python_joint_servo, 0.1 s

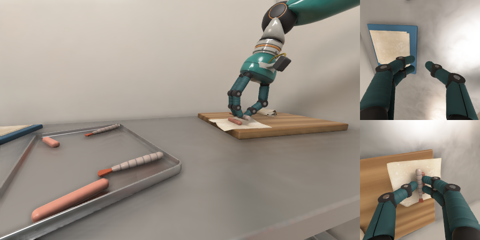R joints 131 96 -109 108 119 -65 -51, 487 -301 901, 5 31 -95, 16 94 31, 8, tips 0 -14 145, 12 12 146, -12 11 146. L joints 112 93 -76 114 96 -81 47, 507 311 935, 21 0 -98, -98 1 -21, 21, tips 0 20 145, 12 -19 147, -12 -18 147. Torso joints 383. Base. Head -18 12. Camera 184 -29 960, 93 -30 -21, -31 -95 0
right.servo_j([2.287, 1.669, -1.896, 1.879, 2.078, -1.131, -0.885])
right.gripper.move(0.008)
right.move_thumb(0.000, -0.014, 0.145)
right.move_index(0.012, 0.012, 0.146)
right.move_middle(-0.012, 0.011, 0.146)
left.servo_j([1.953, 1.618, -1.318, 1.992, 1.669, -1.410, 0.826])
left.gripper.move(0.021)
left.move_thumb(0.000, 0.020, 0.145)
left.move_index(0.012, -0.019, 0.147)
left.move_middle(-0.012, -0.018, 0.147)
torso.move(0.383)
base.move(0.000, 0.000, 0.000)
head.move(-0.313, 0.209)

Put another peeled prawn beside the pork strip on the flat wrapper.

right.servo_j([2.281, 1.670, -1.896, 1.873, 2.082, -1.127, -0.897])
right.gripper.move(0.000)
right.move_thumb(0.000, -0.011, 0.144)
right.move_index(0.012, 0.008, 0.145)
right.move_middle(-0.012, 0.009, 0.146)
left.move_thumb(0.000, 0.019, 0.146)
